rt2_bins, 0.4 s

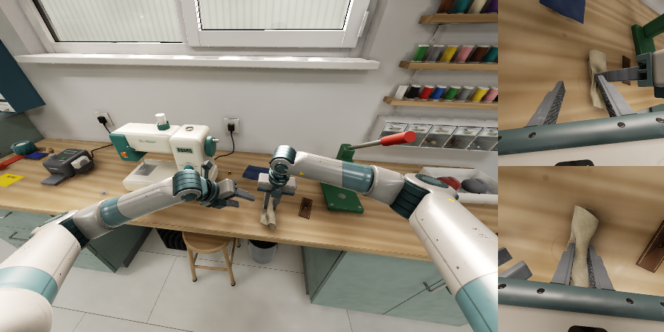R 612 -21 30, 14 9 -99, 0 -100 -9, 23. L 587 83 74, 47 -52 -71, 0 -81 59, 64. Base. Camera 142 12 587, 79 9 -61, 11 -99 0

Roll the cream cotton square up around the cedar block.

0 128 126 126 121 129 128 220 128 128 128 128 128 128 127 128 128 128
